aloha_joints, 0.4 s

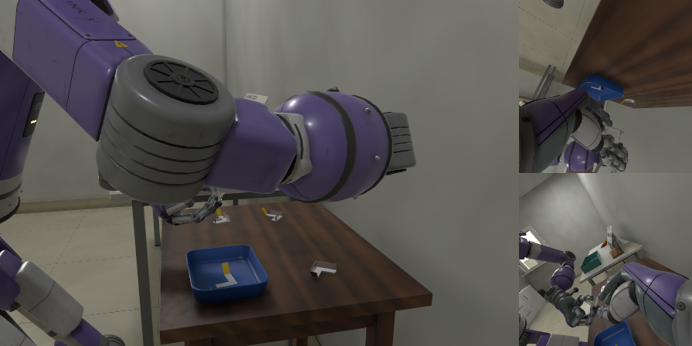R joints 71 41 -55 79 128 -84 -20, 394 -93 180, -81 39 -44, 42 91 1, 10, tips 15 35 124, 24 60 125, 6 60 125, -10 40 66. L joints 53 45 -104 127 -67 -52 -44, 323 -5 123, 90 -32 28, 3 69 72, 13, tips 15 -33 124, 24 -61 126, 6 -60 125, -11 -44 55. Torso joints 426. Base. Camera 256 -712 331, 21 95 -23, 98 -22 0
[0.928, 0.793, -1.818, 2.211, -1.170, -0.904, -0.766, 0.13, 0.015, -0.033, 0.124, 0.024, -0.061, 0.126, 0.006, -0.060, 0.125, -0.011, -0.044, 0.055, 1.233, 0.724, -0.961, 1.384, 2.237, -1.474, -0.350, 0.11, 0.015, 0.035, 0.124, 0.024, 0.060, 0.125, 0.006, 0.060, 0.125, -0.010, 0.040, 0.066, 0.426, 0.000, 0.000, 0.000]

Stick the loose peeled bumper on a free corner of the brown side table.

[1.118, 1.074, -1.889, 2.356, -0.791, -0.711, -0.943, 0.00, 0.016, -0.046, 0.120, 0.022, -0.053, 0.123, 0.006, -0.054, 0.123, -0.010, -0.043, 0.056, 1.198, 0.809, -0.945, 1.550, 2.129, -1.320, -0.361, 0.11, 0.015, 0.035, 0.124, 0.024, 0.060, 0.125, 0.006, 0.061, 0.126, -0.010, 0.041, 0.065, 0.426, 0.000, 0.000, 0.000]
